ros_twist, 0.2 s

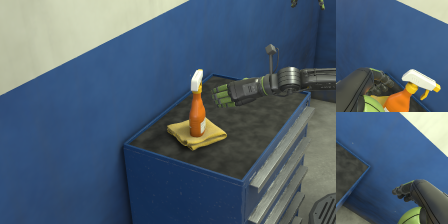R 356 59 336, 0 0 -100, 100 0 0, 96, tips 15 -12 123, 21 106 124, 4 106 125, -13 107 122, -28 104 102. L 423 658 209, 73 -48 -48, -55 -83 -1, 80, tips 15 1 124, 21 -94 125, 4 -94 125, -12 -95 121, -28 -95 107. Camera -159 1861 867, 49 -72 -48, -84 -54 -6

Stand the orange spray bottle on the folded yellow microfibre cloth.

right_twist: {linear: {x: -0.008, y: -0.003, z: 0.002}, angular: {x: 0.00, y: 0.00, z: 0.00}}
right_gripper: {position: 0.096}
right_thumb: {thumb_x: 0.000, thumb_y: 0.000, thumb_z: 0.000}
right_index: {index_x: 0.000, index_y: 0.000, index_z: 0.000}
right_middle: {middle_x: 0.000, middle_y: 0.000, middle_z: 0.000}
right_ring: {ring_x: 0.000, ring_y: 0.000, ring_z: 0.000}
right_little: {little_x: 0.000, little_y: 0.000, little_z: 0.000}
left_twist: {linear: {x: -0.057, y: -0.028, z: 0.015}, angular: {x: -0.01, y: -0.02, z: 0.10}}
left_gripper: {position: 0.081}
left_thumb: {thumb_x: 0.000, thumb_y: 0.000, thumb_z: 0.000}
left_index: {index_x: 0.000, index_y: 0.000, index_z: 0.000}
left_middle: {middle_x: 0.000, middle_y: 0.000, middle_z: 0.000}
left_ring: {ring_x: 0.000, ring_y: 0.000, ring_z: 0.000}
left_little: {little_x: 0.000, little_y: 0.000, little_z: 0.000}
